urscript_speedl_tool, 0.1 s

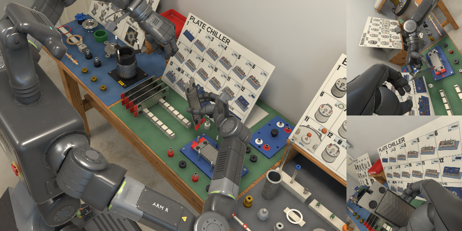R 76 913 866, -79 39 47, 55 13 82, 55, tips 14 11 124, 24 81 125, 7 81 125, -10 42 56, -22 42 51. L -29 753 931, 14 96 22, -84 0 54, 14, tips 15 -32 124, 24 -61 125, 6 -61 125, -10 -40 65, -21 -38 58. Base. Camera 1103, 0 75 67, 100 0 0

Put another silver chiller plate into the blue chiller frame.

speedl(in_tool([-0.075, -0.011, -0.028, -0.20, -0.72, 0.07]), a=5) # right
rq_move(150) # right
set_thumb([0.023, -0.005, 0.000]) # right
set_index([0.000, 0.000, 0.000]) # right
set_middle([0.000, 0.000, 0.000]) # right
set_ring([0.000, 0.000, 0.000]) # right
set_little([0.000, 0.000, 0.000]) # right
speedl(in_tool([0.037, 0.165, 0.012, 0.03, 0.17, 0.33]), a=5) # left
rq_move(218) # left
set_thumb([0.000, 0.000, 0.000]) # left
set_index([0.000, 0.000, 0.000]) # left
set_middle([0.000, 0.000, 0.000]) # left
set_ring([0.000, 0.000, 0.000]) # left
set_little([0.000, 0.000, 0.000]) # left
set_base([0.000, 0.000, 0.00])
